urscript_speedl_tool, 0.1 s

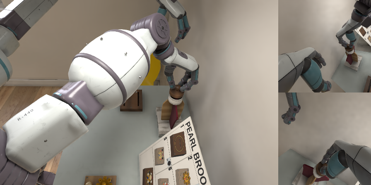R 155 461 473, 2 100 0, 100 -2 2, 12, tips 22 40 153, 30 71 155, 6 74 154. L 135 386 696, 0 100 0, -88 0 47, 62, tips 21 -16 153, 30 -99 155, 6 -100 155. Camera 710, 2 73 68, 100 -2 0

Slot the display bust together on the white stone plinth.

speedl(in_tool([0.000, 0.000, 0.000, 0.00, 0.00, 0.00]), a=5) # right
rq_move(255) # right
set_thumb([0.000, 0.000, 0.000]) # right
set_index([0.000, 0.000, 0.000]) # right
set_middle([0.000, 0.000, 0.000]) # right
speedl(in_tool([0.000, 0.000, 0.000, 0.00, 0.00, 0.00]), a=5) # left
rq_move(120) # left
set_thumb([0.000, 0.000, 0.000]) # left
set_index([0.000, 0.000, 0.000]) # left
set_middle([0.000, 0.000, 0.000]) # left
